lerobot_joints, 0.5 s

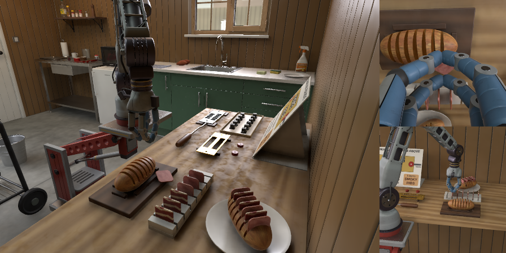R joints 45 17 116 0 47 -135, 613 -326 147, 0 0 -100, 0 100 0, 0, tips 18 -6 147, 18 5 147, -18 5 147, -18 -5 147. Torso joints 405. Camera 1030 -850 446, -42 83 -37, 89 45 1
{"j1.pos": 44.7, "j2.pos": 17.1, "j3.pos": 116.4, "j4.pos": 0.0, "j5.pos": 46.5, "j6.pos": -134.7, "grip.pos": 0, "thumb_x.pos": 18.4, "thumb_y.pos": -5.7, "thumb_z.pos": 146.7, "index_x.pos": 18.4, "index_y.pos": 4.8, "index_z.pos": 146.8, "middle_x.pos": -18.4, "middle_y.pos": 4.7, "middle_z.pos": 146.6, "ring_x.pos": -18.4, "ring_y.pos": -4.6, "ring_z.pos": 146.6, "t1.pos": 405.0}

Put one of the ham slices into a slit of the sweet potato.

{"j1.pos": 42.5, "j2.pos": 18.8, "j3.pos": 113.9, "j4.pos": 0.0, "j5.pos": 47.3, "j6.pos": -132.5, "grip.pos": 7, "thumb_x.pos": 18.4, "thumb_y.pos": -12.2, "thumb_z.pos": 146.6, "index_x.pos": 18.4, "index_y.pos": 12.7, "index_z.pos": 146.6, "middle_x.pos": -18.4, "middle_y.pos": 12.1, "middle_z.pos": 146.6, "ring_x.pos": -18.4, "ring_y.pos": -12.8, "ring_z.pos": 146.4, "t1.pos": 405.0}
